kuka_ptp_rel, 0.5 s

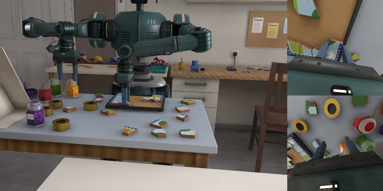R joints 95 80 -93 135 -88 91 69, 311 -299 112, 0 0 -100, -24 -97 0, 61. L joints 86 9 -98 99 -95 82 -5, 376 -38 35, 0 0 -100, 100 -10 0, 43. Torso joints 355. Base. Camera 1405 65 343, -96 -3 -27, -3 100 2

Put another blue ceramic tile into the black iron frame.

L: PTP_REL {A1 -0.26, A2 -0.15, A3 -0.29, A4 -0.16, A5 -0.38, A6 -0.28, A7 0.08}
L: GRIP(57.0)
